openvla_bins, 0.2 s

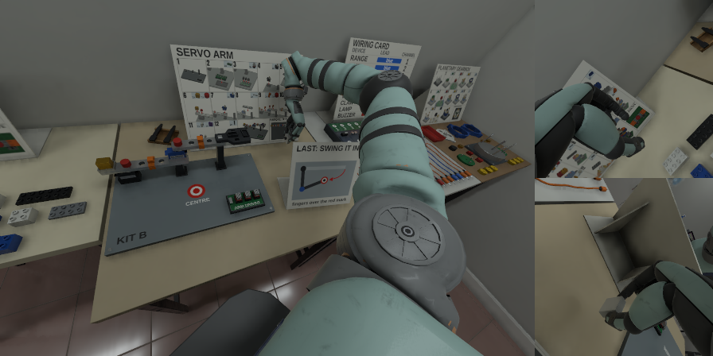R 73 -143 615, -36 66 67, 43 75 -51, 11, tips 13 23 104, 13 54 105, 6 38 52. L -555 -88 217, -19 59 78, 23 80 -55, 18, tips 13 -18 104, 13 -61 105, 5 -37 62. Base. Head -44 41. Camera 1262, 17 -61 -77

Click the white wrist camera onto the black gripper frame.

121 126 119 139 99 90 0 128 128 128 128 128 128 128 128 128 128 128 128 128 128 128 56 128 128 128 128 128 128 128 128 128 128 128 128 128 128
